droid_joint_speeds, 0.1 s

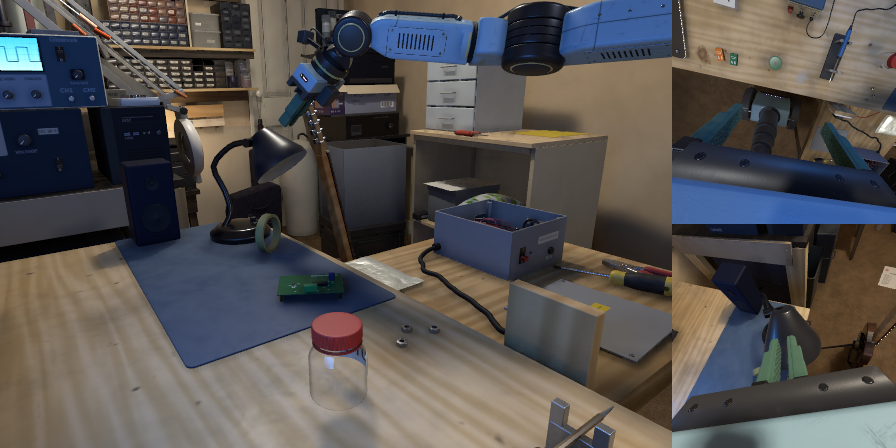R joints 69 80 -54 40 60 -54 24, 372 -901 252, 34 -62 -71, -88 -48 0, 11. L joints 108 2 -73 73 -77 111 -104, 420 -38 398, 0 0 -100, 0 -100 0, 110. Torso joints 248. Camera 793 -90 303, -52 -80 -29, -83 55 -2

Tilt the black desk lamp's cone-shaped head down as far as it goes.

[0.00, -0.02, 0.00, -0.04, 0.00, 0.01, -0.02, 0.94, 0.00, 0.00, 0.00, 0.00, 0.00, 0.00, 0.00, 0.00, 0.000]
